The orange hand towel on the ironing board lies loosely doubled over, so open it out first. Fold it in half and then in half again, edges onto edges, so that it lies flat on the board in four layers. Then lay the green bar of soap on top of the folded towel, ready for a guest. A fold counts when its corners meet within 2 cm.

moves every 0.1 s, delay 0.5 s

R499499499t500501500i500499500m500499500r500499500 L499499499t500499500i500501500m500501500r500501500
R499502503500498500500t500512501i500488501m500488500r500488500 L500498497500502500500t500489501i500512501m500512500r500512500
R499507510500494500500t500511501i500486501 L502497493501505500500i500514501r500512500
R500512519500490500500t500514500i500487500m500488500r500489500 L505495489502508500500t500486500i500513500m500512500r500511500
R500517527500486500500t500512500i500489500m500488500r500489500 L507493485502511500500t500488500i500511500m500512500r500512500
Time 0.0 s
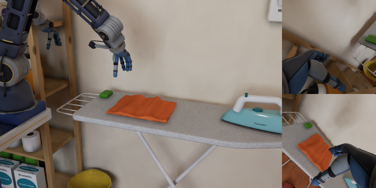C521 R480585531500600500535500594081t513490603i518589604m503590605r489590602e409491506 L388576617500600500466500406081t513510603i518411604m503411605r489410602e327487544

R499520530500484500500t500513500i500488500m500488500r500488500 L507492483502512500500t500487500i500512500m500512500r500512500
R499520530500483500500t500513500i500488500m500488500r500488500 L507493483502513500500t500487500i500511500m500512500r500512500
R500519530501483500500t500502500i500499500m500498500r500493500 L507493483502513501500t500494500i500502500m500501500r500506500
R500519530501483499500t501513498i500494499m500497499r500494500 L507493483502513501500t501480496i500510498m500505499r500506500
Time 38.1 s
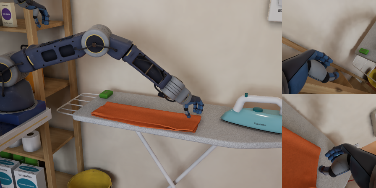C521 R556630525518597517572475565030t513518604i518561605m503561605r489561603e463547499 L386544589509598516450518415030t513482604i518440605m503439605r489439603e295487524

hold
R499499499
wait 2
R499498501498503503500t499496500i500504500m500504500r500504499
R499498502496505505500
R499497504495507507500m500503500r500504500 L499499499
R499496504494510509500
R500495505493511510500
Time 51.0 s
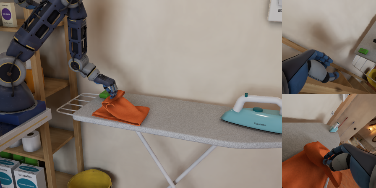C521 R466624563522597514594483470000t514538602i518550606m502545604r489542603e432508533 L386544589509598515450517415030t513482604i518440605m503439605r489439603e295487524

R507493497499500501500
R516486494498501502500
R524480492497501504500
R531475491496501505500
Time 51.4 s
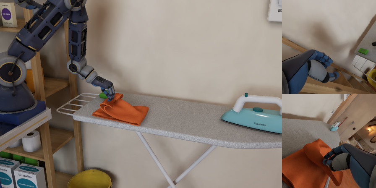C521 R464627564522597511594482470000t514538602i518550606m502545604r489542603e433510537 L386544589509598515450517415030t513482604i518440605m503439605r489439603e295487524

R535474489496501505500e490487480
R536476488496501505500r500499500
R538480488497501505500
R540483488498501504500
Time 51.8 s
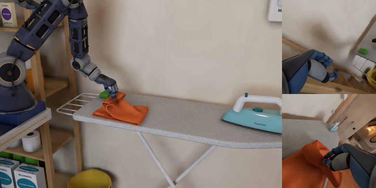C521 R469623562520598509594484469000t514538602i518550606m502545604r489542603e431508534 L386544589509598515450517415030t513482604i518440605m503439605r489439603e295487524

R541487486498501504500
R541491486499501504500
R541497486499502503500e521513489
R541503486499501503500
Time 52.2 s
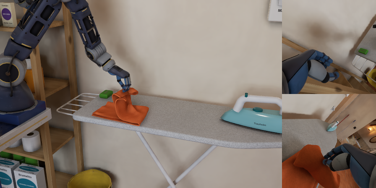C521 R485613558512599502594489468000t514538602i518550606m502545604r489542603e427502526 L386544589509598515450517415030t513482604i518440605m503439605r489439603e295487524

R540509485500500502500
R538513485501500502500
R536515486
R533515487500500501500
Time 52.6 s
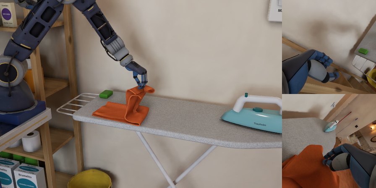C521 R503608553506600500594495466000t514538602i518550606m502545604r489542603e431504522 L386544589509598515450517415030t513482604i518440605m503439605r489439603e295487524

R524511491
R515507494
R507503497
R501500498
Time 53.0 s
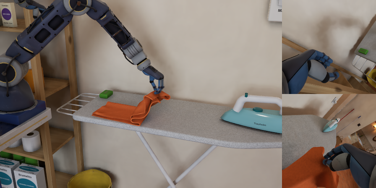C521 R521613547501600500594499466000t514538602i518550606m502545604r489542603e442513518 L386544589509598515450517415030t513482604i518440605m503439605r489439603e295487524

hold
hold
hold
hold
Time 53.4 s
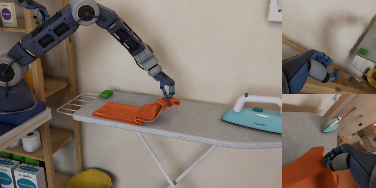C521 R531618543500600500594500466000t514538602i518550606m502545604r489542603e449521516 L386544589509598515450517415030t513482604i518440605m503439605r489439603e295487524

hold
hold
hold
hold
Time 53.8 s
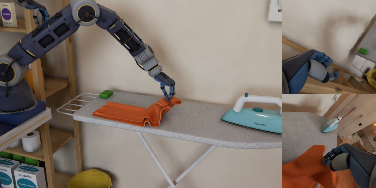C521 R531618543501600500594499466000t514538602i518550606m502545604r489542603e450522516 L386544589509598515450517415030t513482604i518440605m503439605r489439603e295487524

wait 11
R492493502
R485486504
R478480507500500499500
R472476509
R467476510499500498500
R464481510499501498500
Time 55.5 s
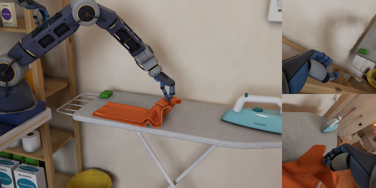C521 R531618543501600500594499466000t514538602i518550606m502545604r489542603e450522516 L386544589509598515450517415030t513482604i518440605m503439605r489439603e295487524

R463487512499501498500
R462493512499501498500
R461499512499501498500
R461504513499501498500
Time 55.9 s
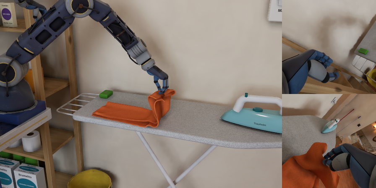C521 R522610547502600500594498466000t514538602i518550606m502545604r489542603e442513517 L386544589509598515450517415030t513482604i518440605m503439605r489439603e295487524

R462509513499501497500e490496510
R463512512499501497500
R465516511498501497500t505533476
R466520511498501497500
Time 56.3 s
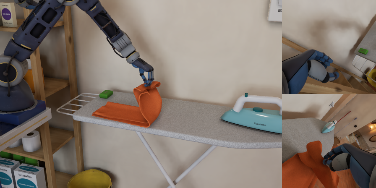C521 R506604552506600498593494465000t514538602i518550606m502545604r489542603e432504521 L386544589509598515450517415030t513482604i518440605m503439605r489439603e295487524

R467523511499501497500
R469524510499500496500
R471525509498500496500
R474524508498500497500e511518523
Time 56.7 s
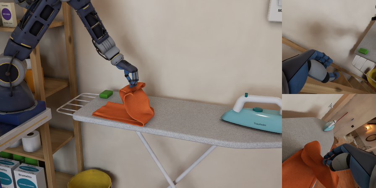C521 R489608558510599497593489464000t514538602i518550606m502545605r489542603e426502526 L386544589509598515450517415030t513482604i518440605m503439605r489439603e295487524

R481518506499500498500
R488511503
R494505501
hold
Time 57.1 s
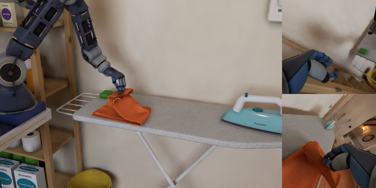C521 R475618563516599494591483463000t514538602i518550606m502545605r489542603e427506536 L386544589509598515450517415030t513482604i518440605m503439605r489439603e295487524

R499499499500500499500
hold
hold
hold
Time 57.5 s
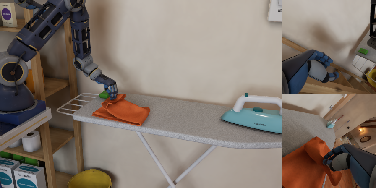C521 R467626565519598492591479463000t514539602i518550606m502545605r489542603e431512544 L386544589509598515450517415030t513482604i518440605m503439605r489439603e295487524

hold
R500499499
hold
R500500499
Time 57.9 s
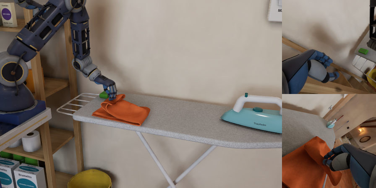C521 R466627566520598492591479463000t514539602i518550606m502545605r489542603e431513545 L386544589509598515450517415030t513482604i518440605m503439605r489439603e295487524

hold
R500499499
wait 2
R497501500499500498500
R495504500498500495500
R492507501496500491500
R489510502495499487500
R489511503494499486500m502489494
